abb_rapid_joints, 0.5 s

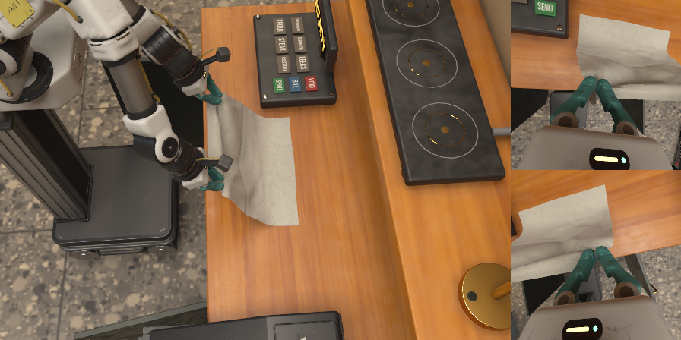R joints 7 39 -30 121 99 31 61, 439 -380 1064, 49 0 -87, 0 -100 0, 2. L joints -70 50 -27 97 -4 16 50, 442 -166 1065, 49 -8 -87, -16 -99 0, 1. Torso joints 850. Camera 492 -832 2013, 3 45 -89, 100 -7 0
T_ROB_R: MoveAbsJ [7.2,39.0,-30.1,120.6,98.6,31.4,61.1], vmax, fine, tool0;
T_ROB_R: g_MoveTo 1.7;
T_ROB_L: MoveAbsJ [-70.0,49.9,-26.7,96.6,-3.8,15.5,50.4], vmax, fine, tool0;
T_ROB_L: g_MoveTo 1.4;
Set_torso [849.9];

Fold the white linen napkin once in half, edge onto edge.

T_ROB_R: MoveAbsJ [-0.1,21.0,-38.7,122.1,72.5,31.7,85.2], vmax, fine, tool0;
T_ROB_R: g_MoveTo 4.1;
T_ROB_L: MoveAbsJ [-71.4,33.8,-28.7,100.5,-8.6,21.8,43.3], vmax, fine, tool0;
T_ROB_L: g_MoveTo 0.0;
Set_torso [850.9];
